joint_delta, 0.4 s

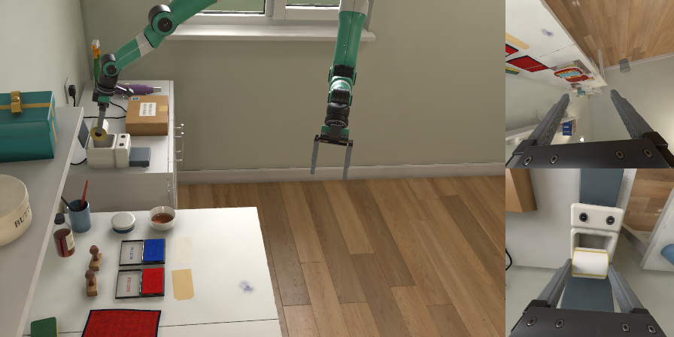R joints 60 53 8 -4 -47 15, 243 -642 158, 7 -22 -97, 95 30 -1, 64. L joints 0 12 95 0 -49 0, 534 200 310, 84 0 -54, 0 100 0, 80. Torso joints 581. Base. Camera 1762 169 1169, -80 -12 -58, -19 98 6

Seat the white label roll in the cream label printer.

R494497506503498511494 L500500499501501499500 B500500500
